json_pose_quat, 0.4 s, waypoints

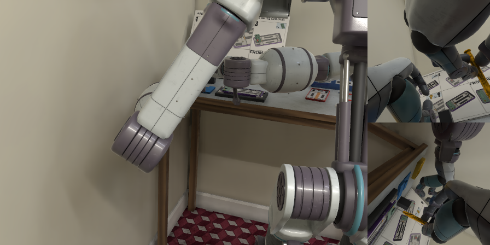R 525 297 934, 95 -29 -9, 29 96 1, 1, tips 22 45 153, 34 66 154, 10 67 154. L 617 390 904, 88 -31 -36, -41 -11 -91, 3, tips 24 -41 133, 27 -75 135, 9 -54 93. Base. Camera -870 237 1254, 92 13 -37, 16 -99 3
{"right": {"position": [0.525, 0.297, 0.934], "rotation": [0.669, 0.114, 0.729, -0.095], "gripper": 0.001, "thumb": [0.022, 0.045, 0.153], "index": [0.034, 0.066, 0.154], "middle": [0.010, 0.067, 0.154]}, "left": {"position": [0.617, 0.390, 0.904], "rotation": [0.271, -0.553, 0.610, -0.498], "gripper": 0.003, "thumb": [0.024, -0.041, 0.133], "index": [0.027, -0.075, 0.135], "middle": [0.009, -0.054, 0.093]}, "base": [0.000, 0.000, 0.000]}

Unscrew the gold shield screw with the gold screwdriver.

{"right": {"position": [0.526, 0.297, 0.936], "rotation": [0.661, 0.111, 0.736, -0.095], "gripper": 0.000, "thumb": [0.025, 0.065, 0.147], "index": [0.031, 0.057, 0.151], "middle": [0.008, 0.058, 0.150]}, "left": {"rotation": [0.270, -0.555, 0.614, -0.492], "thumb": [0.024, -0.042, 0.132], "middle": [0.009, -0.054, 0.092]}}
